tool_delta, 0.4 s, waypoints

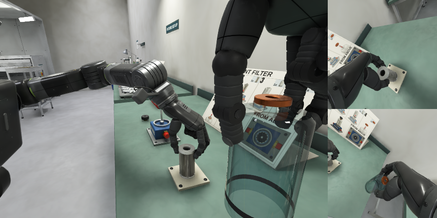R 87 58 128, 0 100 0, 96 0 29, 50, tips 16 13 124, 24 78 126, 6 78 125, -10 43 56, -22 42 51. L 57 248 379, 0 100 0, -95 0 31, 36, tips 15 -19 124, 24 -70 125, 6 -69 125, -10 -41 57, -22 -41 51. Camera 1183, -1 32 95, 100 3 0

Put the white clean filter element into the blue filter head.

R500500500500500498485t501530493i498485497m500485496r500500500l501499500 L500500497500500500486t502474493i498512497m499513496r500498499l500500500
